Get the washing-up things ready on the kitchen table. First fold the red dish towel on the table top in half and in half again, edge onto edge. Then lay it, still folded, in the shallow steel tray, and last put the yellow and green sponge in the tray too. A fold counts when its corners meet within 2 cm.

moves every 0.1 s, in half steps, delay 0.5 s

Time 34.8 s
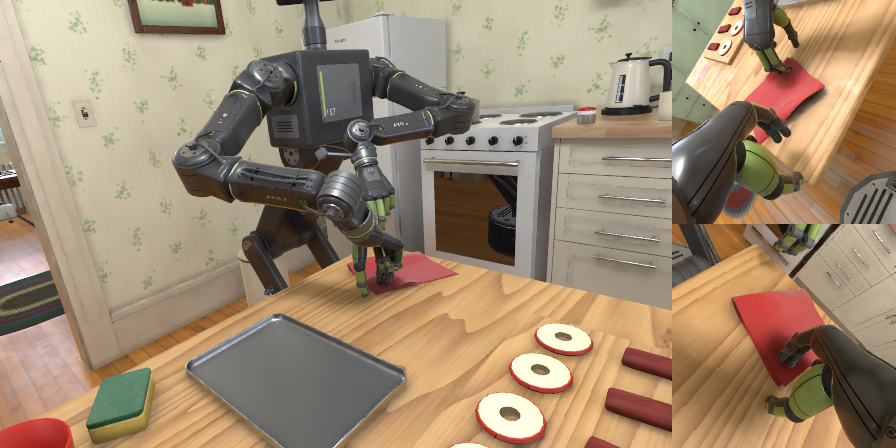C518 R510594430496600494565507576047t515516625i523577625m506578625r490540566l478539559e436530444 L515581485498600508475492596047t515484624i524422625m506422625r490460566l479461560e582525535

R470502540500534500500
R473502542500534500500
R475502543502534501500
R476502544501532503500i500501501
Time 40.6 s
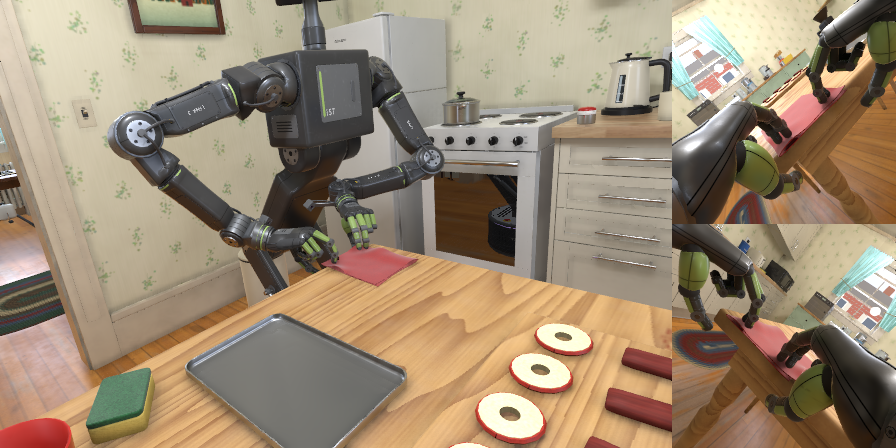C518 R485598471557581487579441482042t515518625i524576625m507575625r490540566l478539559e400513460 L507597491515581443480559578043t515483624i524425626m506425625r490460566l479461560e568562564

R508494498t500505500i500495500m500496500 L504494493i500506500m500505500
R507494500t500505500i500495500m500496500 L504494493t500496500i499507500m500505500
R509492501t499505500i500495500m500496500 L503494495t500496500i499507499m500505500
R507490500t499505500i500495500m500496500 L502492497t499496500i500507499m500505500
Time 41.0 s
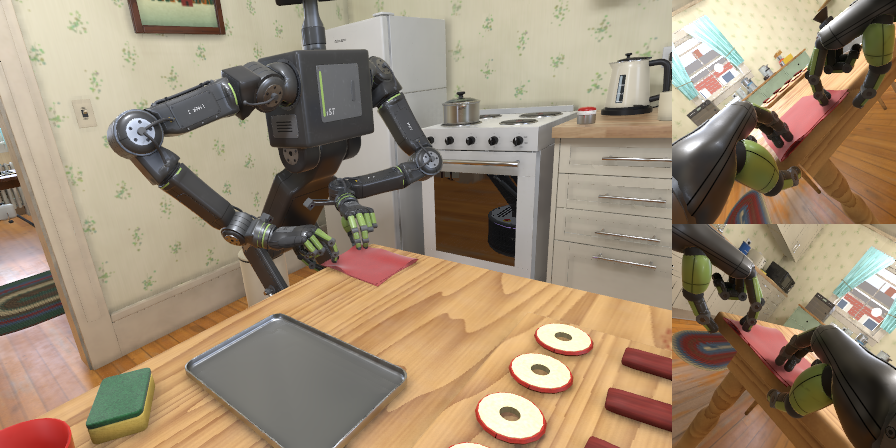C518 R486597471558581488579441483030t515524625i524569625m507569625r490540566l478539559e400512459 L507596490515581443480559578031t515478624i524431626m506431625r490460566l479461560e567564567

R506488499t500505500i500495500m500495500 L502490497t499496500i500506500m500505500
R504486500t500505500i500495500m500495500 L502486497t500496500i500505500m500505500
R506484502t500506500i500495500m500495500 L502484497t500496500i500505500m500505500
R506484502t500506500i500495500m500495500 L502484497t500501500i500506499m500505500
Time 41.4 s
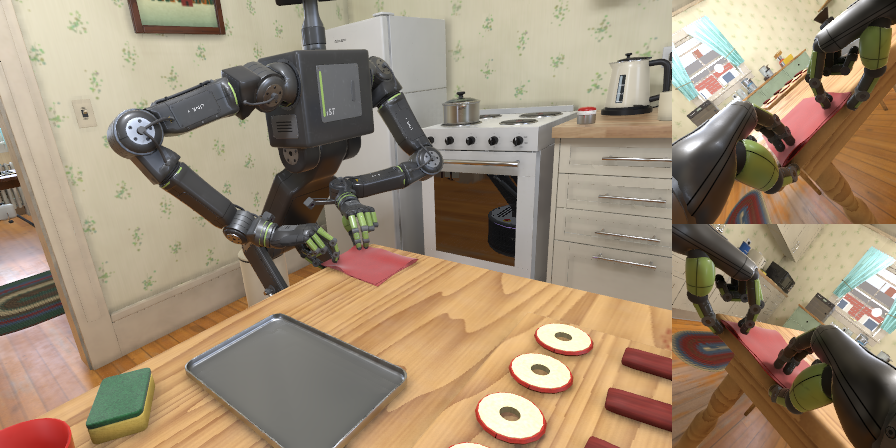C518 R488596471557581488579441483019t516530625i524563625m507564625r490540566l478539559e400512459 L508595489515581443480559578021t516474624i524438626m506437625r490460566l479461560e567563567

R504486500t500506500i500494500m500495500 L502486497t500501500i500506499m500506500
R507482497501500506500t500508499i500493499m499494500 L506482494506500502500m500506500
R512474493502500515500t500506499i499492498m499493499 L510474492514500504500t500497500i499500500m500501499
R516468489503500521500t500504499m499492499 L513468487520500506500t500491498i499502499m500502498r500500499l500500499e511484476
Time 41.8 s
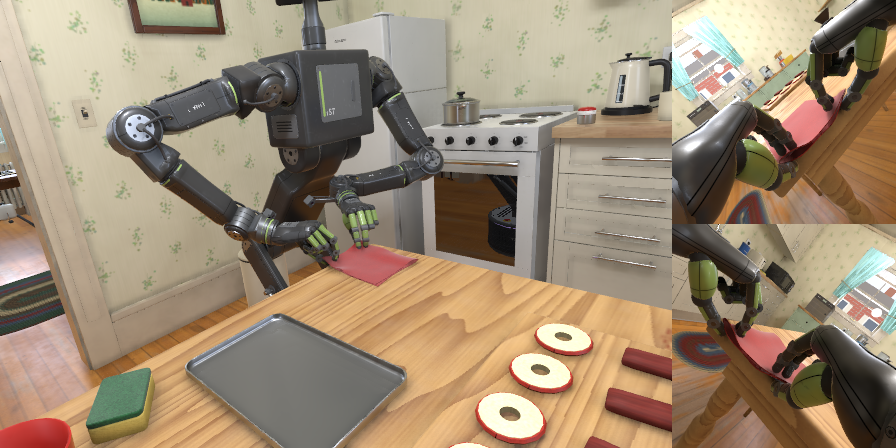C518 R489594471557581488579441483006t515536625i524557626m507558625r490540566l478539559e401511458 L508594488515581443480559578009t515469624i524446626m506444626r490460566l479461560e567563566

R520464487505500525500t500510497m500495497 L518466483525500506500t501485496i498505498m499505497r500500497l500500497
R523468482506500528500t501517495i497492497m499493495r500500498l501500499 L523466479526500507500t501484495i498507497m499507497
R527470479507500530500t502523492i497490496m499491494r500500497l501501497 L525470476529500507500r500500497l501500497
R526478478505500529500r500500497 L524478477526500507500r500500497
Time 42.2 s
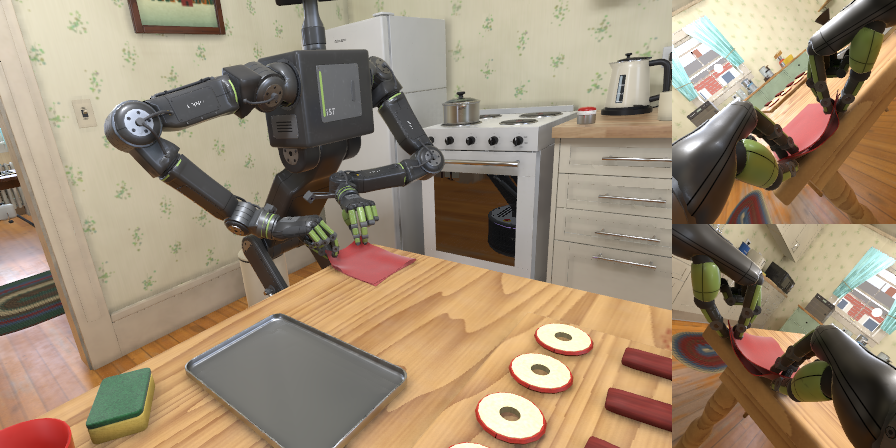C518 R490591470556582488580442482001t515539626i525554627m507555627r490540566l478539559e401508457 L508590487514582445479557579003t515469624i524452625m506451626r490460566l479461560e568562565

R523486482504500524500r500500497l501500497 L522486481523500508500l501499498
R521490482503500521500r500500497l500500498 L521490482520500506500r500500497l500500498
R516492489505500518500r500500497l500500498 L519492486517500504500l500500498
R510494495r500500497l500500498 L512494493r500499497l500500498
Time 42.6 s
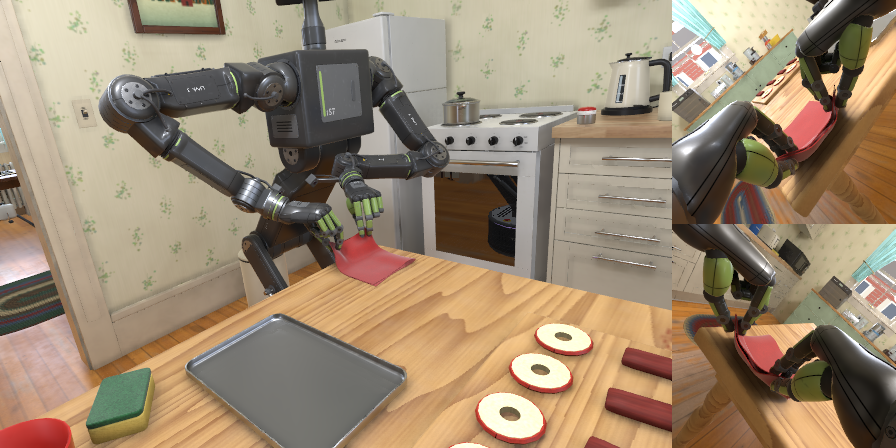C518 R493585467541591491589458481000t515537626i525552626m507554627r490540565l478539559e405497452 L512584484510591459477542588001t515467624i524452625m506451625r490460563l479460557e570559560

Rl500501498 Ll500499498
Rr500501497l500501498 L501500503500498500500
Rl500501498 L501500503r499499498l500499499
Ll500499499
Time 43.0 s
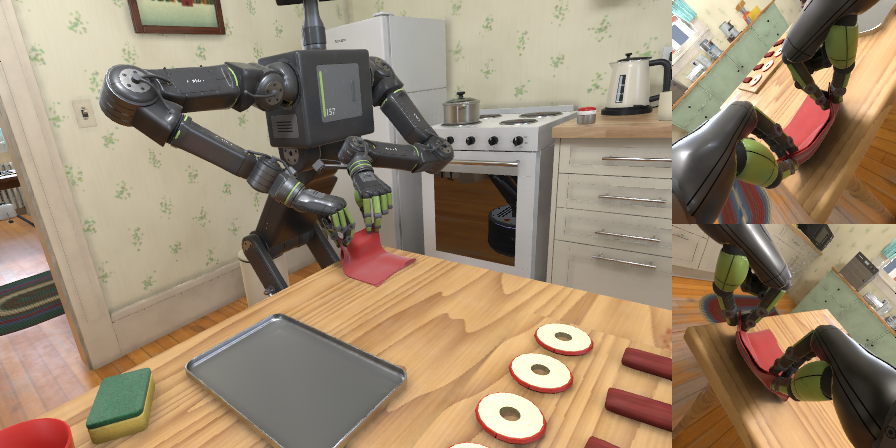C518 R498581463523597495595476480000t516538626i526552626m506553627r490540561l479540555e406494451 L516581479505597476476524594001t515467624i524452625m506451625r490460560l479460555e572555555

Rr499501499l500501499 Lr500499499
R501500498500500504500 L503498499503500499500r500498499
R504500490501500510500r500501499 L505498492509500501500
R507500481500500514500r500501499 L507498485514498504500e496486476
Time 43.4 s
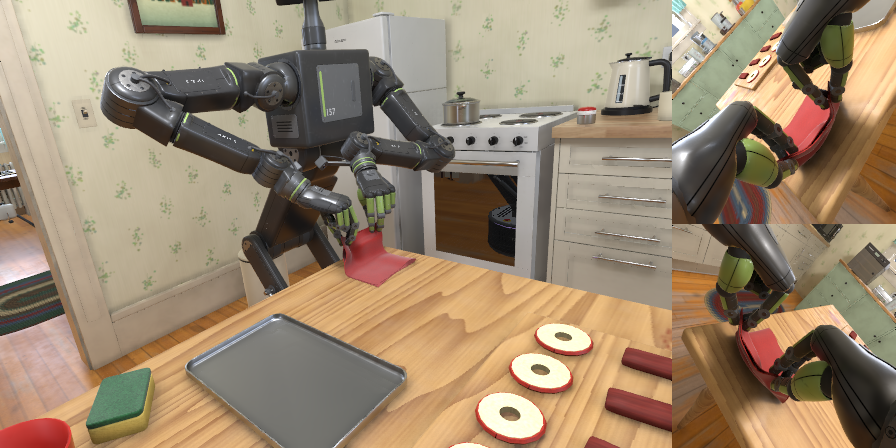C518 R499581462520598496596480479000t516538626i526552626m506553627r490541558l478541553e406495451 L517580478505598480475520595001t515467624i524452625m506451625r490459558l479459552e572554554

R509500475501500517500e487544513 L506498483517498504500
R510500478503498518500e482562521 L507498481516498505500
R509500482507496519500e495564516 L509500482516498508500
R514500483510496518500e508560505 L514502483518498509500t501484495
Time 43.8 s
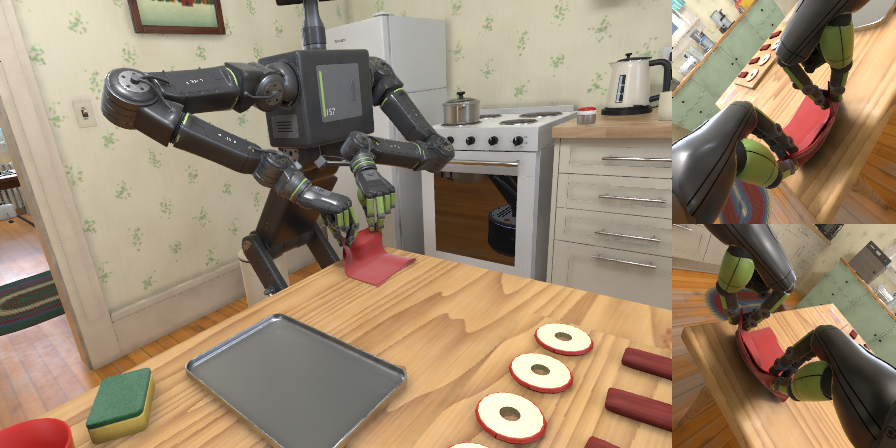C518 R499581462518598497596482479000t516538626i526552626m506553627r490542556l478542551e406495451 L517580478505598482475519595001t515467624i524452625m506451625r490457556l478458551e572554553

R516504479510496521500e523564498 L516504479520498513500
R520508477513496525500 L520508477523498517500e508476477
R522510476516498527500 L524510477523498520500i498507497e518466476
R524512477519498526500 L527512477522500521500e523464479
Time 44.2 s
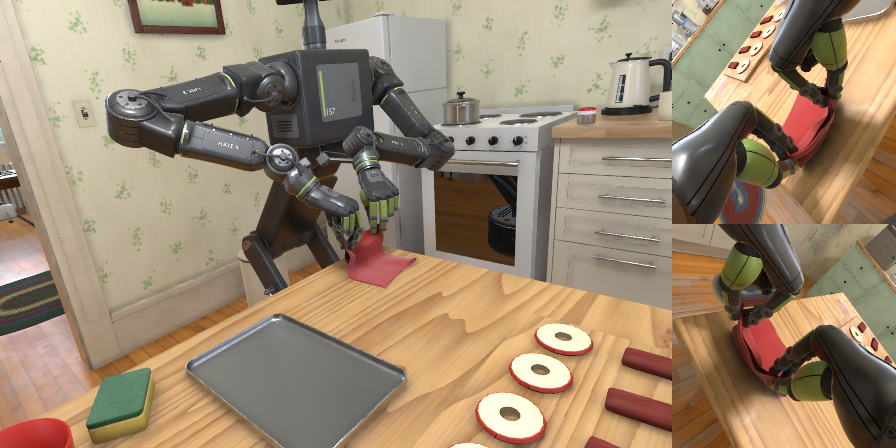C518 R500581458508600498598492479000t516538626i526552626m506553626r490543556l478542551e404504454 L518580475501600492473508596001t515467624i524452625m506451625r490457556l478458551e571551549

R524514477522498526500 L527514479523500524500e521466482
R523516479522500526500 L526518481523500524500e520466484
R522518481520500525500 L525516483520498525500e515468484
R519518481520500525500 L524518485520498525500e509472482
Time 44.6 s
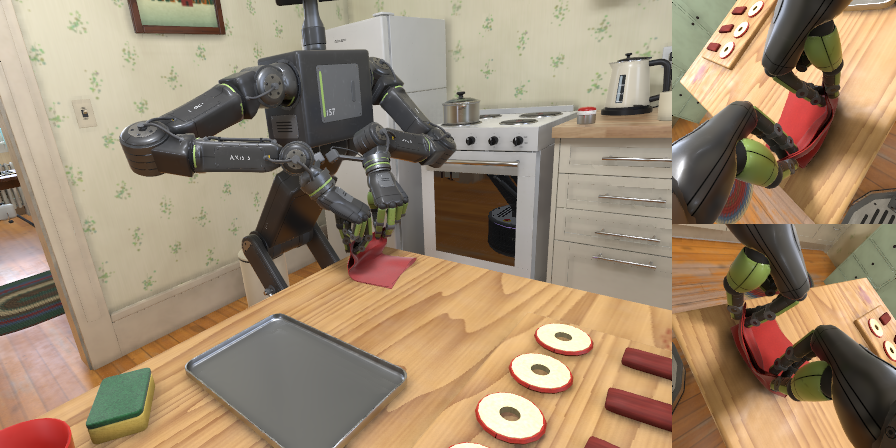C518 R503582454493600507598508482000t516538626i526552626m506553626r490543556l478542551e408519454 L520582471492599507472491596001t515467624i524452625m506451625r490457556l478458551e571549545

R518516483520500525500 L524516485522500526500e503472481
R518516483520500525500 L522516483521500523500e496472476
R519514481520498525500 L522514483519500522500e491472473
R519510481518498523500e572504484 L521512485519500522500e485474471
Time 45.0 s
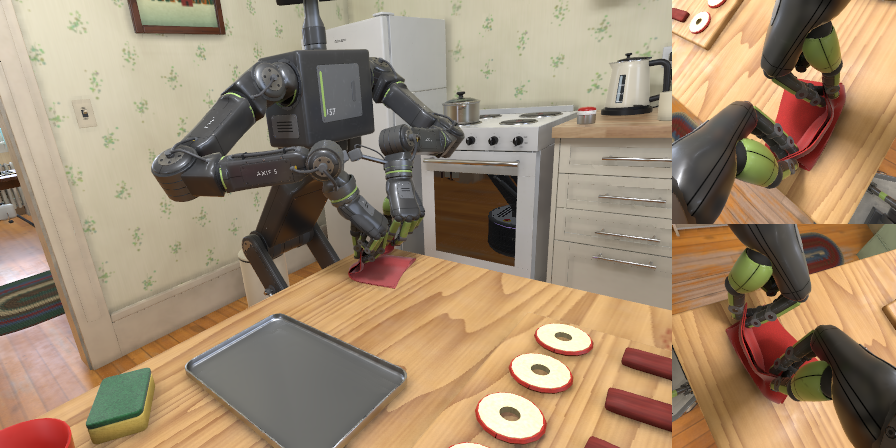C518 R508586449473593524594531486000t516538626i526552626m506553626r490543556l478542551e422533451 L525585466474593525476469592001t515467625i524452625m506451626r490457556l478458551e575541541

R517506485514500519500e558498487 L523508486515500517500e484478473
L513504494508500510500e489486484
R502500501501500503500
R498498503 L502498504
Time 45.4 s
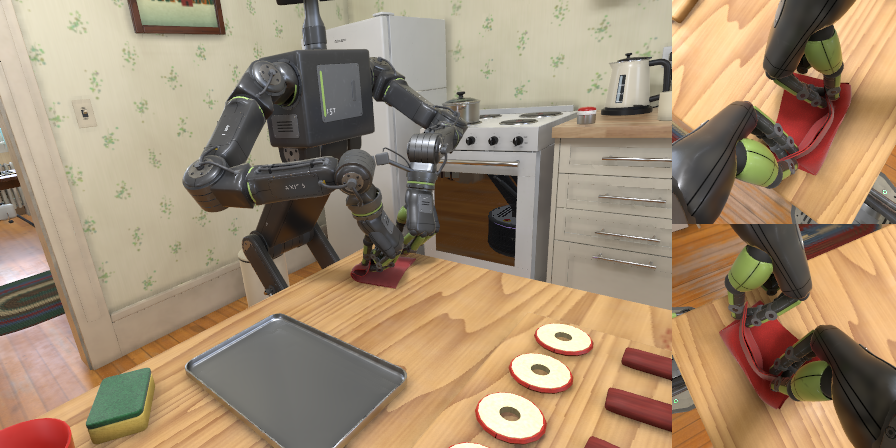C518 R511590445457582538587549492000t516538626i526552626m506553626r490543556l478542551e437539449 L528589462458582539482451585001t515467625i524452625m506451626r490457556l478458551e576535537

hold
hold
R501490498502496504500 L502492504503496502500
R504482498506492509500 L502486504507492507500e502490497
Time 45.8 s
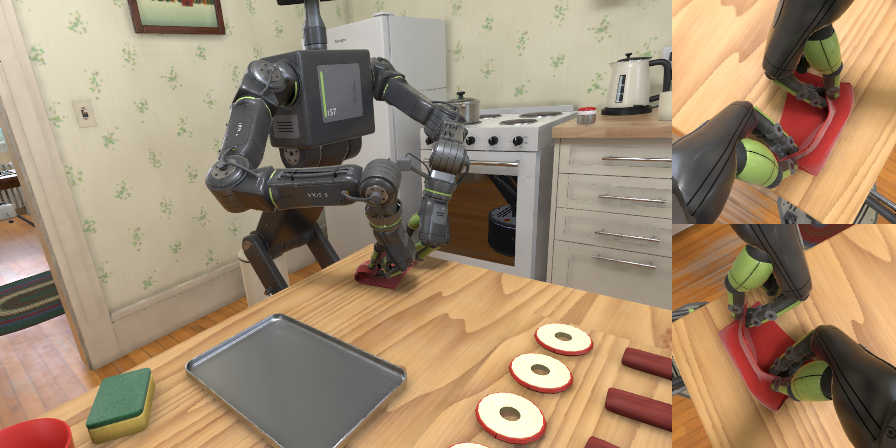C518 R514591443449573546581558497000t516538626i526552626m506553626r490543556l478542551e449540446 L531590459449573546488442580001t515467625i524452625m506451626r490457556l478458551e573531532

R509480494507486512500 L505486503508486510500e508486498
R515486491507480512500 L507490500509480513500e510486499
R518492487507478512500 L508496498509478513500e509488501
R519498486506478509500 L508500498506478509500
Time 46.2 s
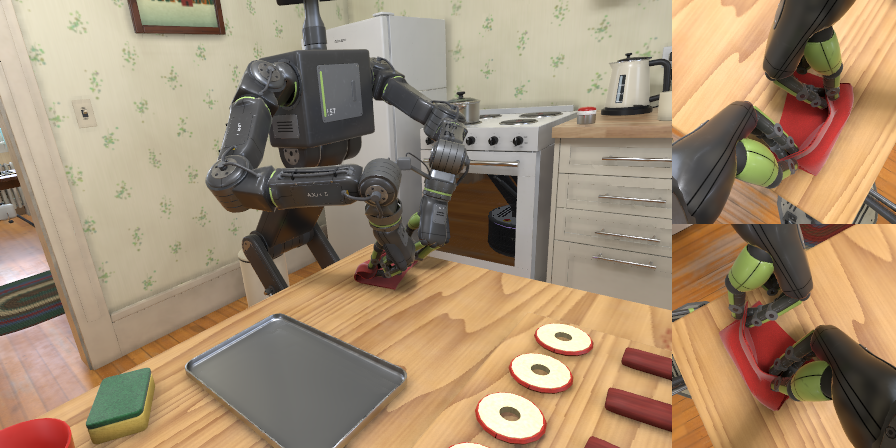C518 R514591443448573545581559498000t516538626i526552626m506553626r490543556l478542551e449540446 L531590460449573546488441580001t515467625i524452625m506451626r490457556l478458551e573531532

R519502486505480508500 L508500498504482505500
R515504491501484506500 L506502499504486505500
R509502496501492503500 L504502500
L502500504500496500500
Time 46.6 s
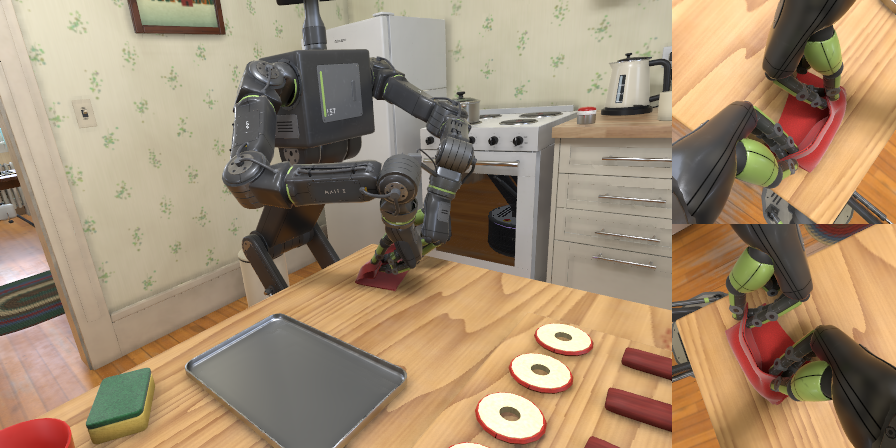C518 R516587441438565543575565510000t516538626i526552626m506553626r490543556l478542551e458538445 L531587459438565543484436575001t515467625i524452625m506451626r490457556l478458551e575529531

hold
hold
Li497506498
Rt500511496i498498499m500499497r500499502l500499501 L501498503t501492497i499498500m500498498r500501502l500501501
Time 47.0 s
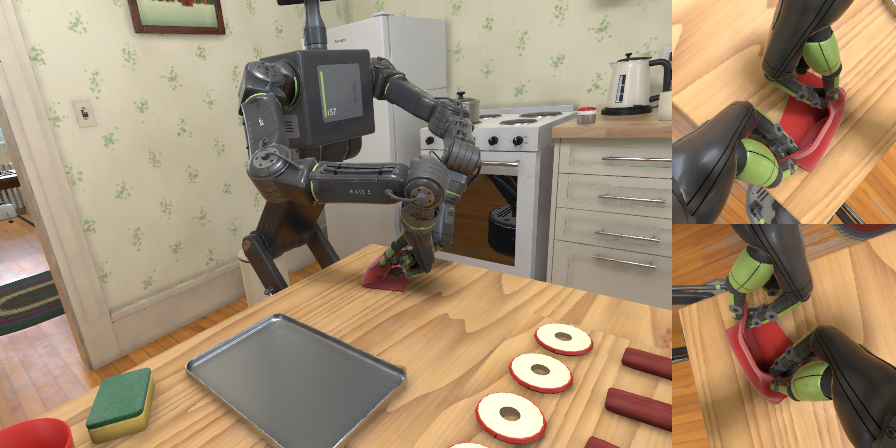C518 R520588438430561537570568522000t516538626i526552626m506553626r490543556l478542551e469536445 L532588458430561538479432570001t515467624i524452625m506451626r490457556l478458551e576529532

Rt499492499i499513501m500513499r500498506l501499503 Lt500506500i502483502m501483501r500502506l501503503
Rt499479499i499522500m500521500r500497506l501497506 Lt500516500i502475501m500475500r500503507l501502507
Rt499476499i499521500m500522500r500499507l501498507 Lt500519500i501475499m500477500r500502507
Rt500484499i499514499m500513500 Lt500512500i499484498l500500504
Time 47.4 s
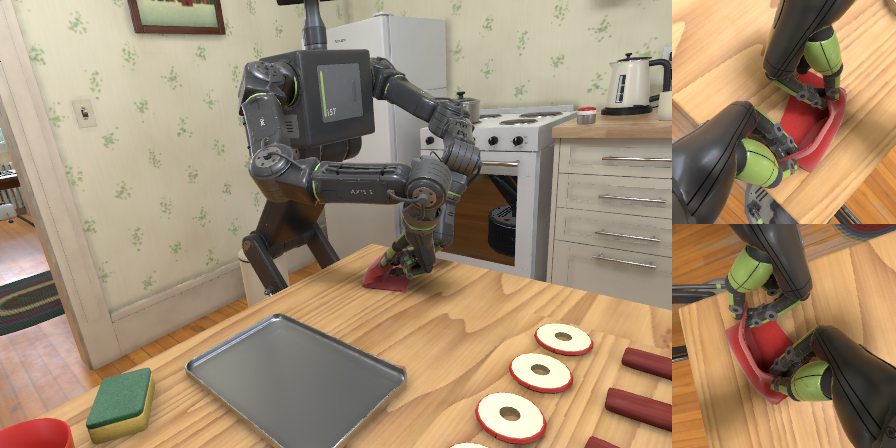C518 R520588438429560537570568522000t516538626i526552626m506553626r490543556l478542551e470536445 L532588458430561537478432570001t515467624i524452625m506451626r490457556l478458551e576529533

Rt500494499i499506499r500501503 Lm500494500
Rl500500501 Li499498500m500495501r500500501l500500501
Rr500500501
Lm500495500
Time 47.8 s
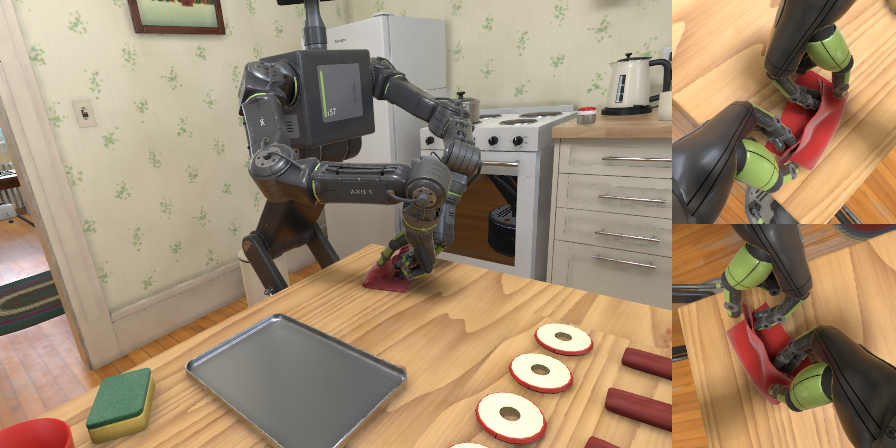C518 R520588437429560537570568522028t515526625i525568627m507570626r490540562l479539556e470536445 L532588458430561537478432570029t515476624i525433627m506431626r490460562l479461556e576529533

Lm500495500
R504496500498500496500m499502500 L502500501499500497500
R507496500495500490500 L507498500496500491500m499495501
R509498496491500480500 L511498498491500480500m499495501
R512498496488500474500 L515500495487500473500m499495501
R518496495487500468500m501500500 L519500496487500468500
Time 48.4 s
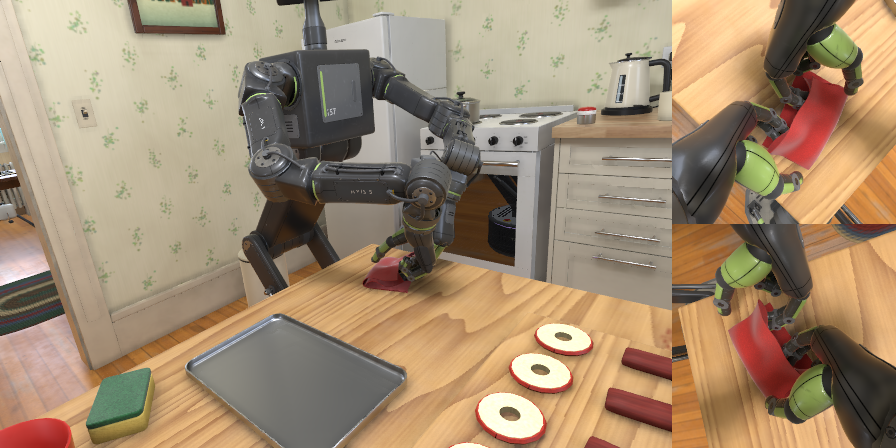C518 R520588437429561537570568522047t515516624i523578626m507577625r490540566l479539559e470536445 L532587458430561537478433570046t515484624i524422625m507424625r490460565l479461559e576529533

R523496493485500467500 L525498495485500467500m500497501
R527496491485500464500 L527498491485500467500
R528494489485500464500 L528496489485500467500
R525488490485500467500 L525488490485500467500m501500500e502488497
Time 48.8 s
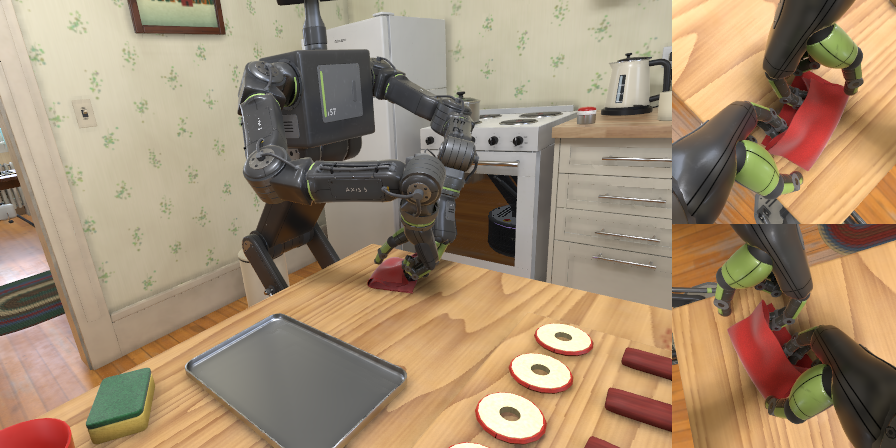C518 R521588437434567535575563520047t515516624i523578626m506578625r490540566l479539559e468537445 L534588457435568535473437573047t515484624i524422625m506422625r490460566l479461559e578528533

R520480491485500467500 L522480495485500467500m500503499e504488498
R503470492484500469500 L512468510484502469500
R487462491482502472500 L505458529482504472500
R481462500485514479500 L509452549482510477500m500501500
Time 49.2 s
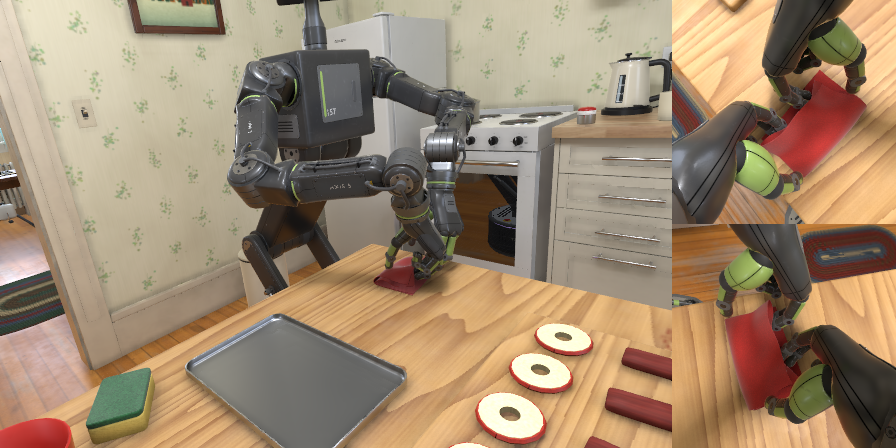C518 R528589434456586525590542514047t515516624i523578626m507578625r490540566l479539559e460538445 L540589454456586526458455579049t515484624i524422625m506419626r490460566l479461559e580524533

R486468510489524484500 L520452562483514478500
R489476517491530487500 L530452572486518481500
R493480519492532490500 L536456578488522485500e562466566
R494484520493534493500 L540464582490520489500e560466574
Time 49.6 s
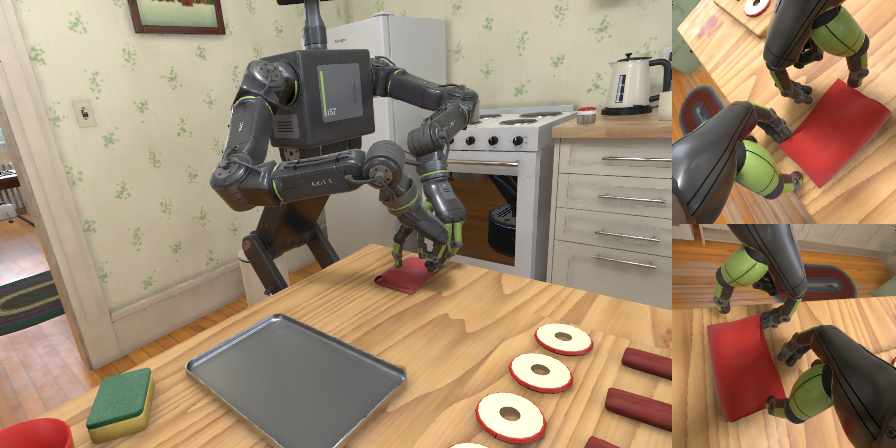C518 R531585431477596515597521510047t515516624i523578626m507578625r490540566l479539559e451539446 L545584454478596515451476583047t515484624i524422625m506421625r490460566l479461559e583520533

R494486520493534496500 L543470582494518491500
R493486522493534496500 L544478580498514496500
R492488523493534496500 L543486575500512500500
R493492526494534498500 L539490565500510500500
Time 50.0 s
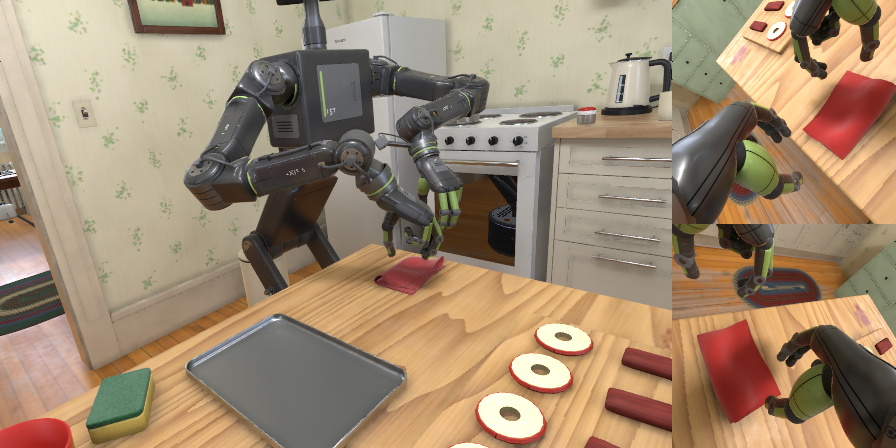C518 R529579432490599509599511494047t515516624i523578626m507578625r490540566l479539559e438538447 L549575465493600505456492590047t515484624i524422625m506422625r490460566l479461559e594514542

R494494527496534500500 L534492555501508498500e523478564
R494496527497534501500 L529494544501506498500
R495496530497534501500 L521494535502504501500
R494498532497534501500 L510496521
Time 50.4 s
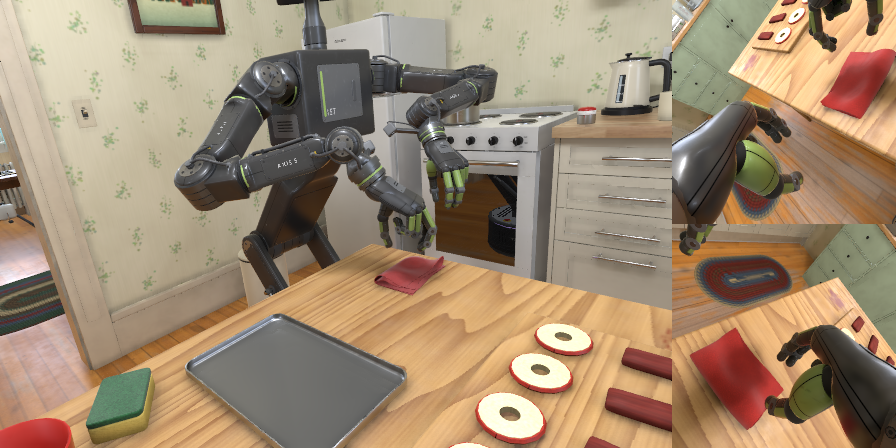C518 R528576436497600505594504466047t515516624i523578626m507578625r490540566l479539559e432538450 L560569484499600500469500595047t515484624i524422625m506422625r490460566l479461559e606509560

R494500532499534502500 L504498509
R494504532501534503500
R495504535502536501500
R494504536502536501500
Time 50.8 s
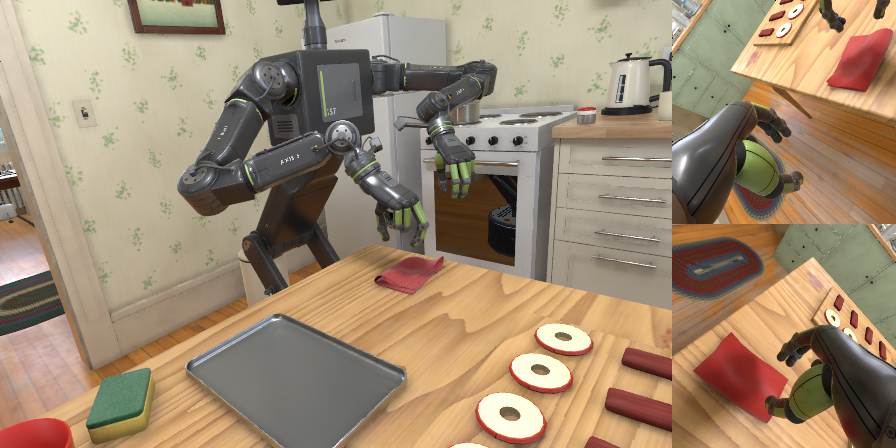C518 R527575442499600502582502443047t515516624i523578626m507578625r490540566l479539559e432542453 L567568494500600500474500597047t515484624i524422625m506422625r490460566l479461559e611505574

R494506536502534504500e533528519
R492508535502534504500e535526520
R493506533503534502500
R494506536503534502500
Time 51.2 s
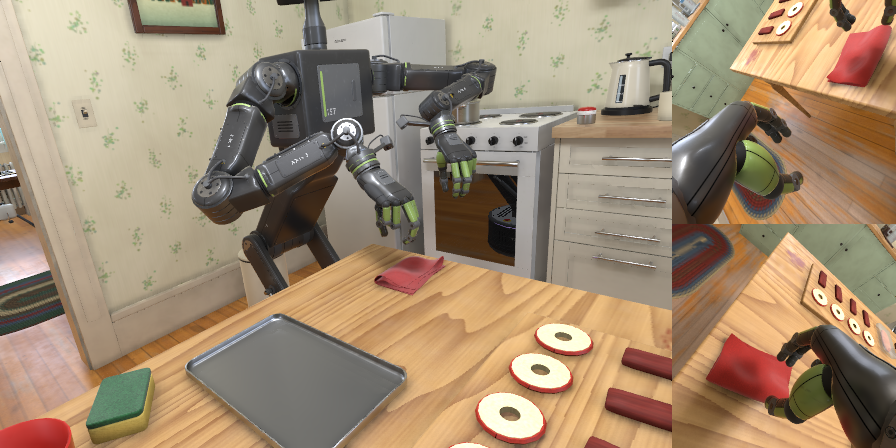C518 R526575447498600502567502426047t515516624i523578626m507578625r490540566l479539559e437549457 L568567496500600500475500597047t515484624i524422625m506422625r490460566l479461559e612504578

R500504538503532499500e537520516
R516498539502520497500e537466450
R507500526503514499500e531402389
R482506505502518504500e519388391
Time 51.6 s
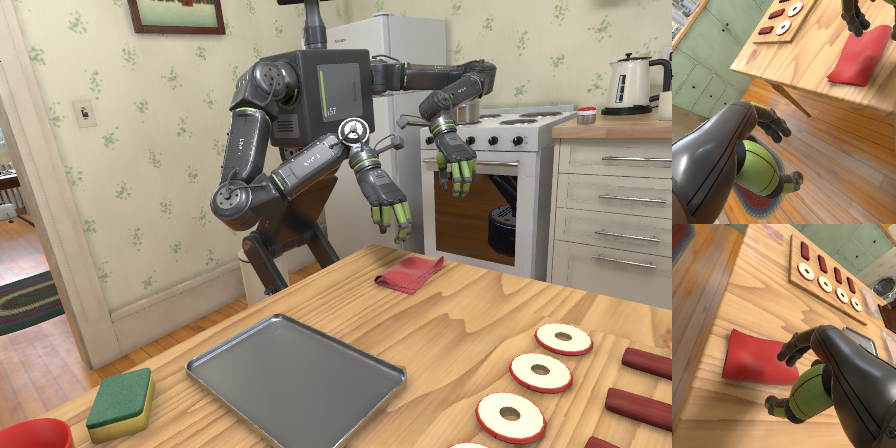C518 R524577456498600504543504410047t515516624i523578626m507578625r490540566l479539559e443555461 L568567496500600500475500597047t515484624i524422625m506422625r490460566l479461559e611504578

R477508502504518505500e517424437
R486504510503514502500e519458470
R495500508502508501500e514480485
R498498503e506492494
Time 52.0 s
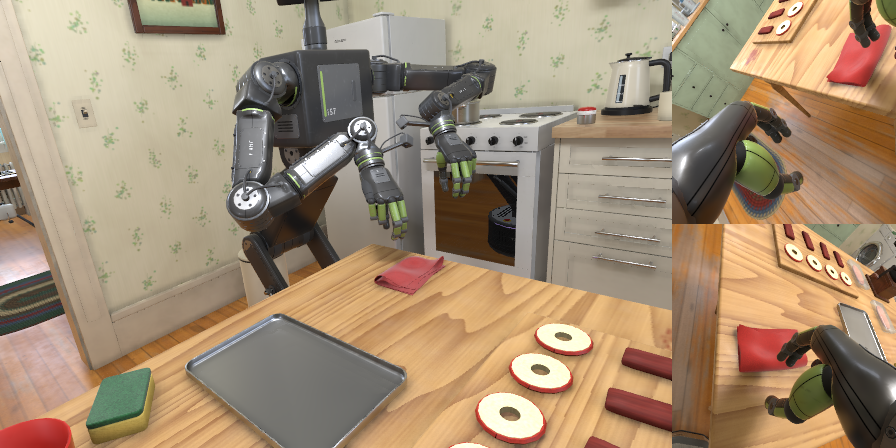C518 R526578464501600506525505403047t515516624i523578626m507578625r490540566l479539559e451556461 L568567496500600500475500597047t515484624i524422625m506422625r490460566l479461559e611505578

hold
hold
hold
hold
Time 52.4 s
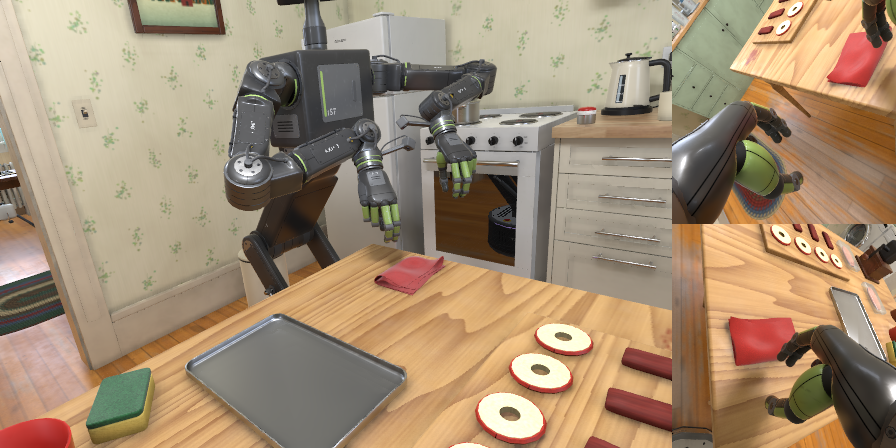C518 R522580465500600507513507401047t515516624i523578626m507578625r490540566l479539559e455540446 L568567496500600500475500597047t515484624i524422625m506422625r490460566l479461559e612505578

L498498503
hold
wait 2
R490500489500486500500 L513494525498496499500
R480500475500472500500 L529488547498492499500
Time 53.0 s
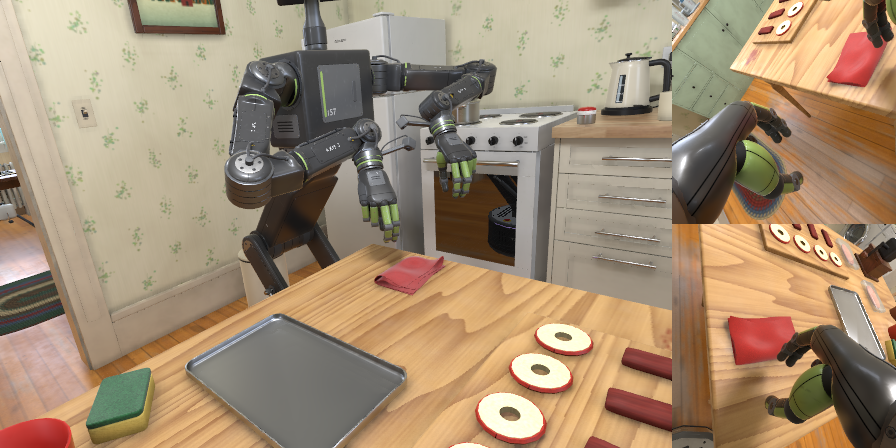C518 R522579465499600507513507401047t515516624i523578626m507578625r490540566l479539559e456539445 L568567496500600500475500597047t515484624i524422625m506422625r490460566l479461559e612505578

R476500471500466500500 L542484567500488500500
R477502473500466500500 L549482576500486500500
R478502472500466500500 L552482578500486500500e495480601
R479502470500466500500 L552482578500486500500e486478600
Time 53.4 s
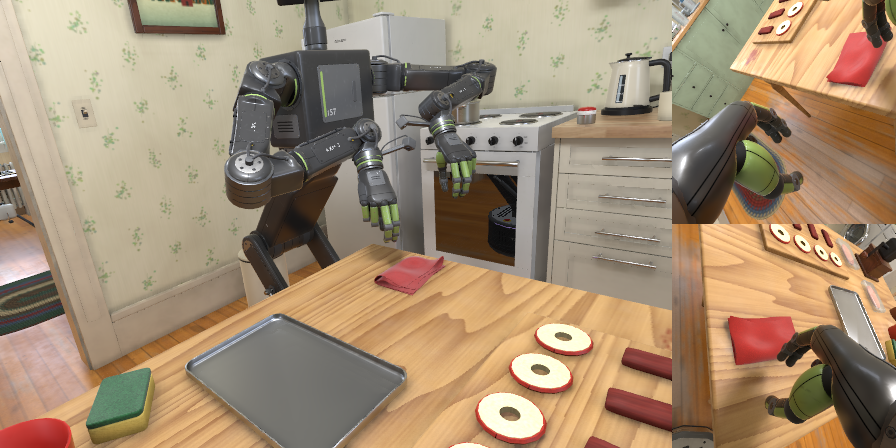C518 R522580465499600508514508401047t515516624i523578626m507578625r490540566l479539559e456539445 L568567497500600500475500597047t515484624i524422625m506422625r490460566l479461559e612505578

R479504470500466500500 L548484573500486500500e481478597
R478508472500466500500 L543486566500486500500e476488589
R481514474500470500500 L537488557500490500500e473490575
R486520477500478500500 L531490548502492501500
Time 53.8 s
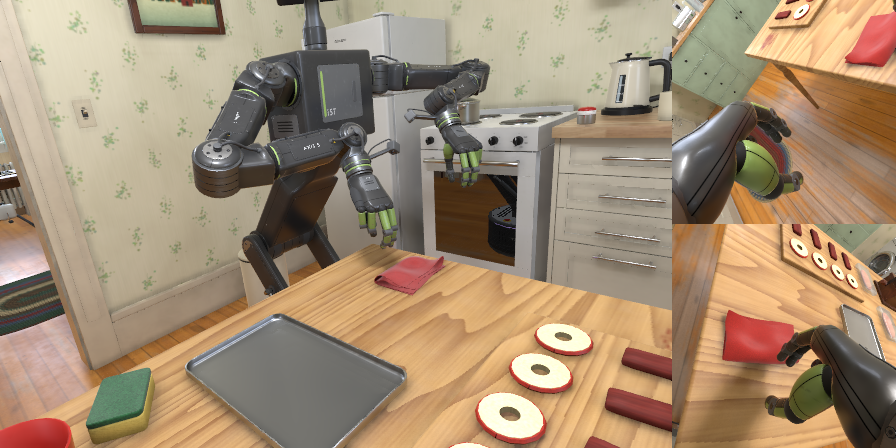C518 R517580458497600507538508408047t515516624i523578626m507578625r490540566l479539559e443531442 L577564511500600499466501594047t515484624i524422625m506422625r490460566l479461559e613503595

R493524486498488499500 L526490538500492500500
R499524494 L521492530501494498500
R504520498501500498500 L511494519
R505518496
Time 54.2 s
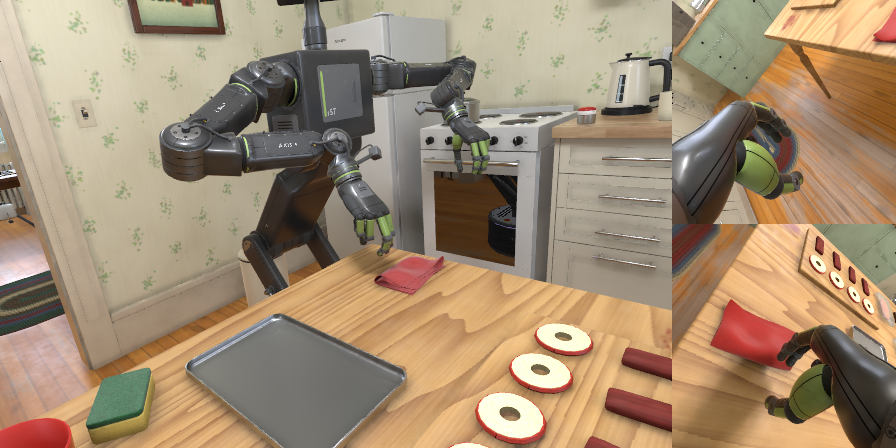C518 R513582451494600506560508420047t515516624i523578626m507578625r490540566l479539559e430522442 L588561526500600499456501590047t515484624i524422625m506422625r490460566l479461559e609499616

R505516496
R506514494
R506512494
R506508494
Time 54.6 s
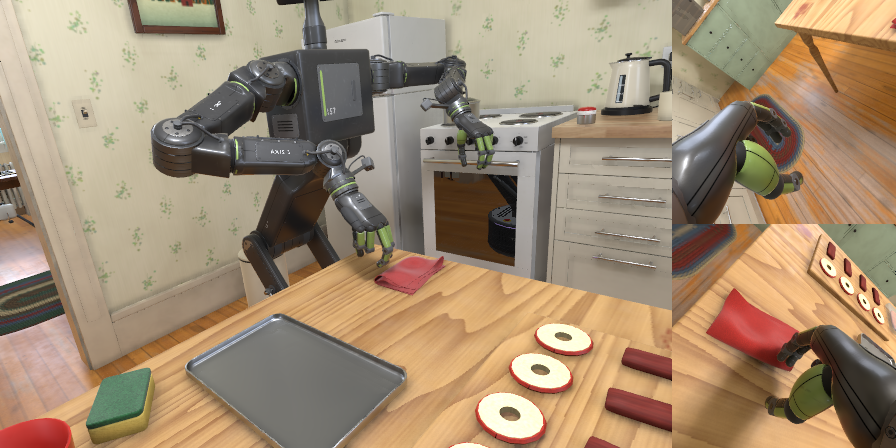C518 R512587449494600505566508425047t515516624i523578626m507578625r490540566l479539559e426519443 L593560533500600499452501588047t515484624i524422625m506422625r490460566l479461559e604497627

R503506495
R502502497
hold
hold
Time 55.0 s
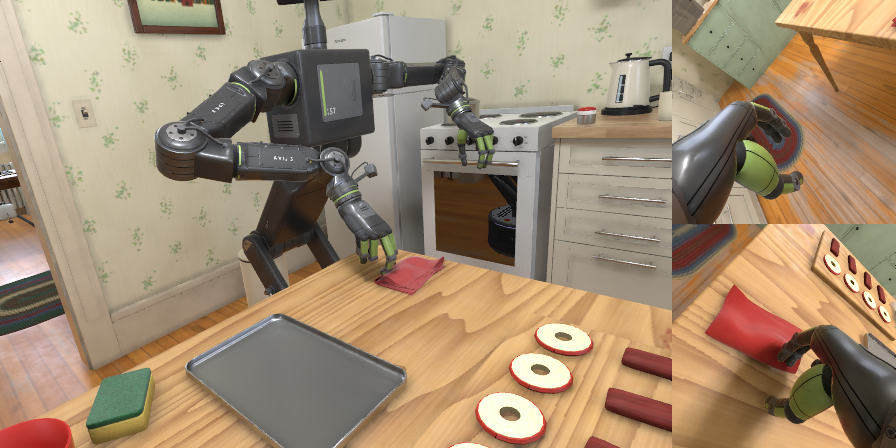C518 R513591448495600506566508425047t515516624i523578626m507578625r490540566l479539559e427521443 L593560534500600500452501588047t515484624i524422625m506422625r490460566l479461559e604497628

R499486502
R501474503
R503462502500504500500
R507456504500510500500
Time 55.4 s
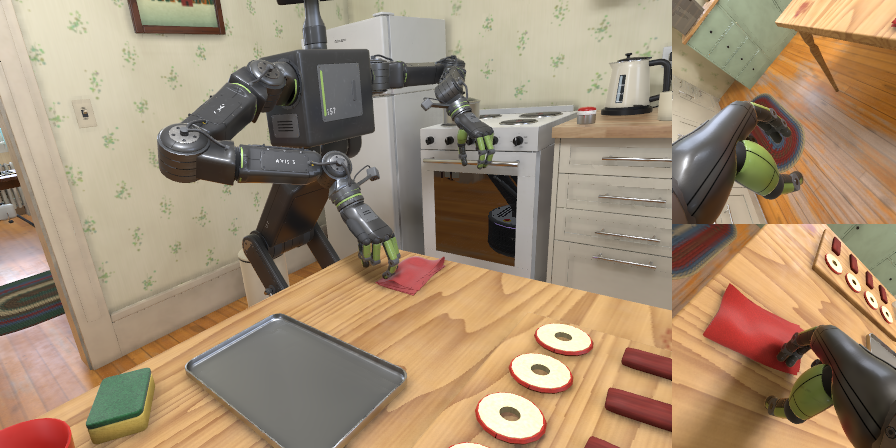C518 R514592447494600506566508425047t515516624i523577626m507578625r490540566l479539559e428522443 L593560534500600500452501588047t515484624i524422625m506422625r490460566l479461559e604497628

R517464511500520500500
R525478516500528500500
R531488518499534502500e563532490
R530494519499534502500
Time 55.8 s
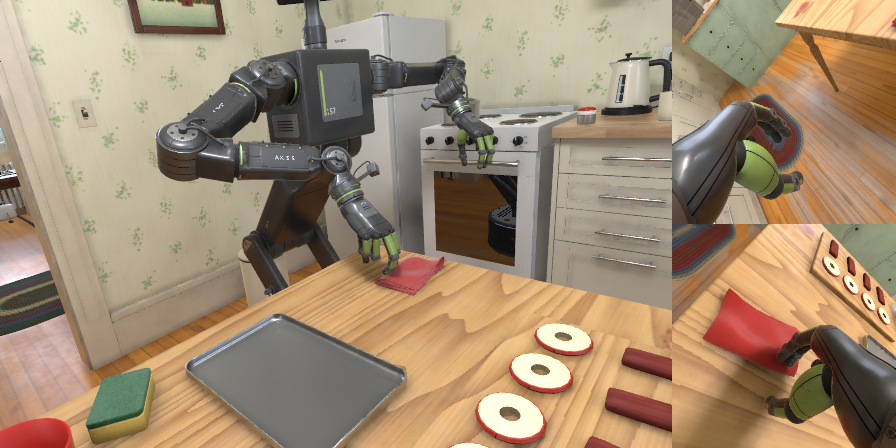C518 R514590447495600506566508425047t515516624i523578626m507578625r490540566l479539559e428522443 L593560534500600500452501588047t515484624i524422625m506422625r490460566l479461559e604497628

R530496519500534500500
R529496518500534500500
R529496518500534500500
R530496517500534500500
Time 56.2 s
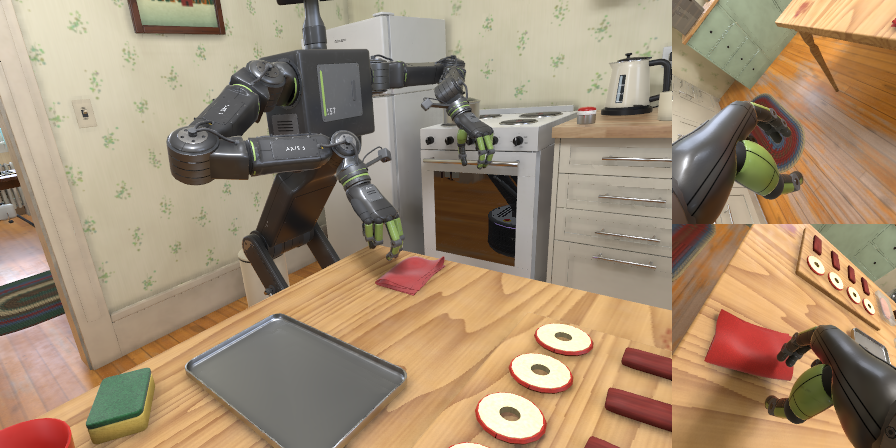C518 R519583449496600507552508415047t515516624i523578626m507578625r490540566l479539559e433524442 L593560534501600500452501588047t515484624i524422625m506422625r490460566l479461559e604497628

R530496517500534500500
R530496519500536500500
R530496519500534500500e569518515
R530498519500534500500e571482496
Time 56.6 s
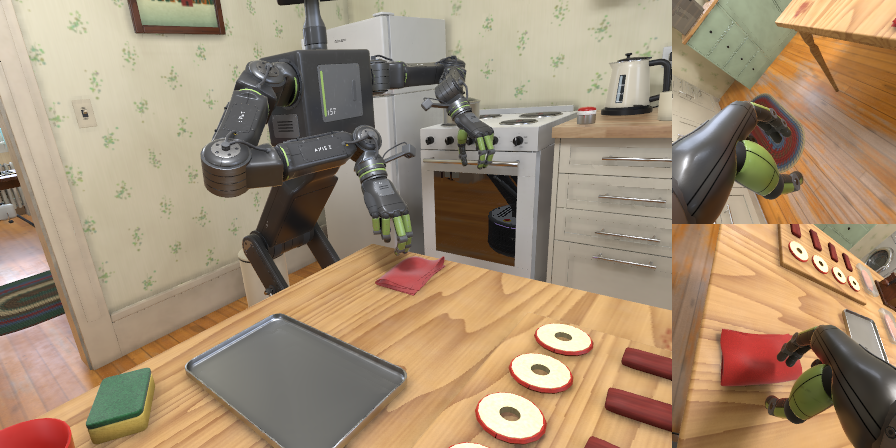C518 R526582453498600508529508405047t515516624i523578626m507578625r490540566l479539559e447531441 L593560534500600500452501588047t515484624i524422625m506422625r490460566l479461559e604497628

R529496518500534500500e577448483 L497498501
R526494514500532500500e571442486
R513496509500520500500e542466494
R502498504e515488498
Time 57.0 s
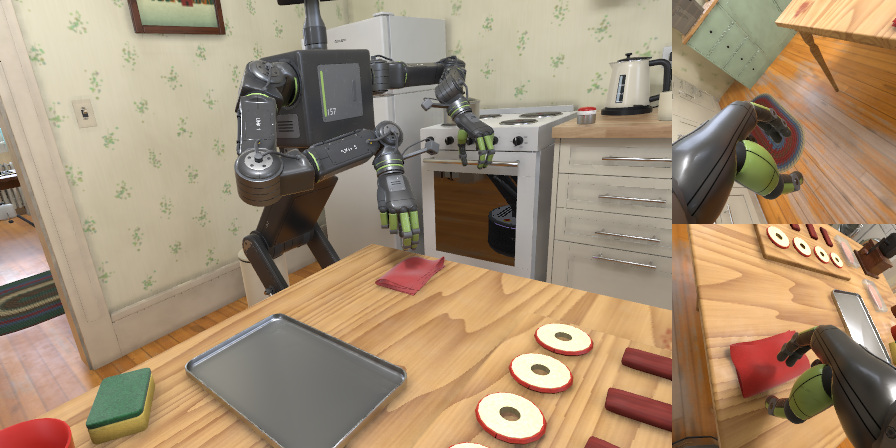C518 R532582457500600508503508400047t515516624i523578626m507578625r490540566l479539559e461538445 L593560534500600500452500588047t515484624i524422625m506422625r490460566l479461559e604497628

hold
R498496499500500500500
R498498499
hold
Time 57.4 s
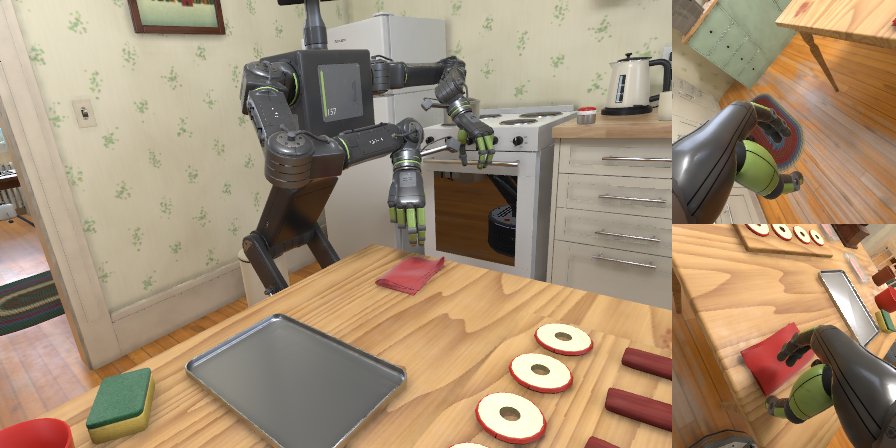C518 R539581460502600507479508402047t515516624i523578626m507578625r490540566l479539559e477531443 L594560534500600500452501588047t515484624i524422625m506422625r490460566l479461559e604497628

hold
hold
R496500500 L497498498
hold
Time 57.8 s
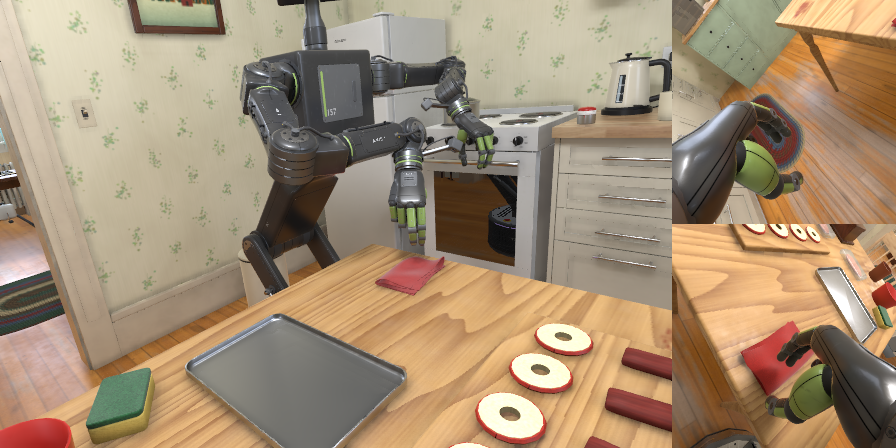C518 R539581460502600507478507403047t515516624i523578626m507578625r490540566l479539559e479529443 L593560534500600500452501588047t515484624i524422625m506422625r490460566l479461559e604498628

hold
R498498499
hold
R493500507
R483506523e499502502
R480514532e501504503
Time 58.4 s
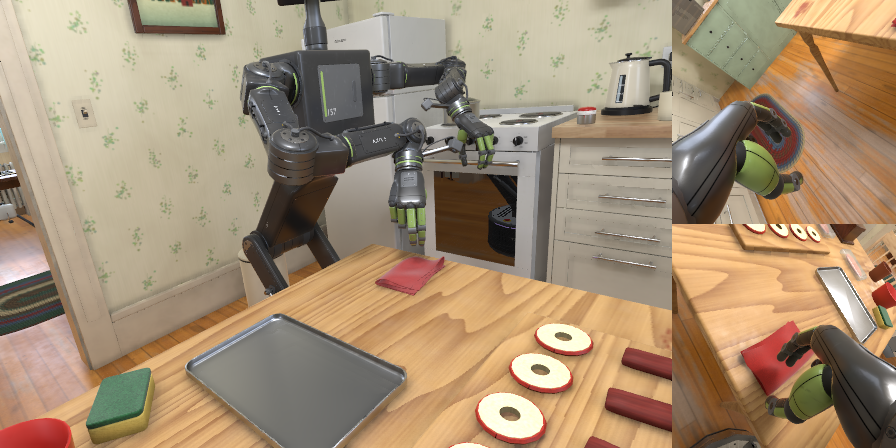C518 R539581460501600507478508403047t515516624i523578626m507578625r490540566l479539559e478529443 L593560533500600500452501588047t515484624i524422625m506422625r490460566l479461559e604498628

R482516531e503504502
R486518522e502504501 L497498501
R494518510
R499520502e501496498
R500520496e503490495
